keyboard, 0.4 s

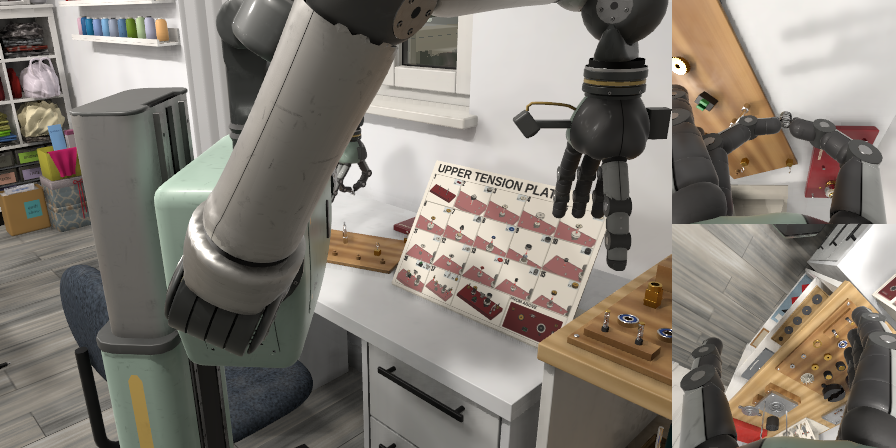R 280 253 629, 0 100 0, 11 0 99, 126, tips 0 -75 145, 23 74 147, 0 74 147, -23 74 147. L 25 513 1608, 0 100 0, 79 0 61, 7, tips 0 15 129, 23 -94 137, 0 -10 131, -23 -91 138. Base. Camera 629, -1 35 94, 100 4 0

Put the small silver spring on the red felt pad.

L> d82 f1 s11 q11 x7
